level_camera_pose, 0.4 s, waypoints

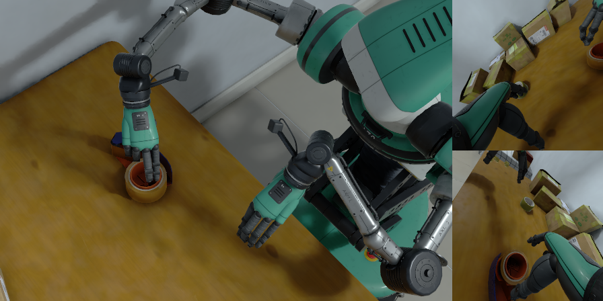R -74 1328 809, 0 100 0, 21 0 -98, 96, tips 15 -13 123, 23 106 124, 6 106 125, -10 40 66, -21 39 60. L 177 1290 640, 0 100 0, 75 0 67, 96, tips 15 12 123, 21 -106 124, 4 -106 125, -13 -107 122, -28 -104 102. Camera 1459, 6 85 53, 100 -8 0
R482832452500600500521500402096t500500500i500500500m500500500r500500500l500500500 L544823410500600500575500567096t500500500i500500500m500500500r500500500l500500500

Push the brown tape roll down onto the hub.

R485827457501600501521501402096
